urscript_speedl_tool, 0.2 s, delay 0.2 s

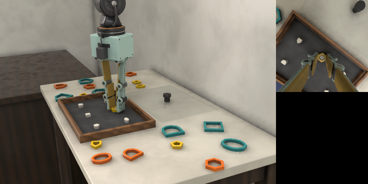R -91 424 1111, 0 100 0, 80 0 -61, 30. Camera 459, -1 33 94, 100 3 0

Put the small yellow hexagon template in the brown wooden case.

speedl(in_tool([0.000, 0.000, 0.000, 0.00, 0.00, 0.00]), a=5)
rq_move(228)
